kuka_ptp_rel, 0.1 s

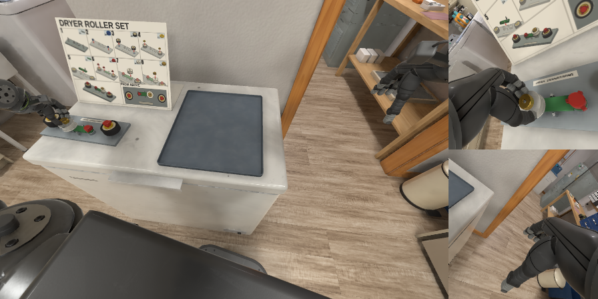R joints 134 56 -114 117 86 -72 60, 498 -211 1093, 0 0 -100, 100 0 0, 81, tips 13 -10 103, 18 89 104, 3 89 105, -11 90 102, -24 88 86. L joints 64 107 -78 88 83 -45 25, 355 680 915, -2 -2 -100, -79 -61 3, 33, tips 13 -18 105, 20 -64 105, 5 -64 105, -8 -33 51, -18 -33 46. Torso joints 659. Base. Camera 122 23 1320, 56 18 -81, 30 -95 0

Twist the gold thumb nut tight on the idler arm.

L: PTP_REL {A1 -0.81, A2 -2.10, A3 1.86, A4 0.02, A5 -4.02, A6 -7.33, A7 10.79}
L: GRIP(28.1)
L: SET_thumb({thumb_x -0.9, thumb_y -4.2, thumb_z 0.0})
L: SET_index({index_x 0.1, index_y 2.3, index_z 0.0})
L: SET_middle({middle_x 0.0, middle_y 1.0, middle_z 0.0})
L: SET_ring({ring_x 0.0, ring_y -0.2, ring_z 2.0})
L: SET_little({little_x -0.1, little_y -0.1, little_z 3.2})
